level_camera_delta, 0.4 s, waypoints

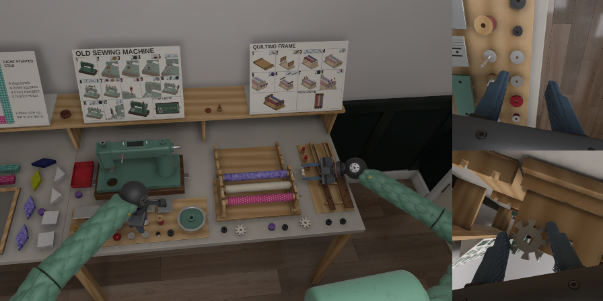R 389 1287 907, -89 41 18, 10 56 -83, 44. L -258 1239 626, 0 100 0, -7 0 -100, 44. Base. Camera 1391, 3 78 62, 100 -4 0

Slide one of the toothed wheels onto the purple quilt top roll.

R490514507500500500490 L408519523500503500510
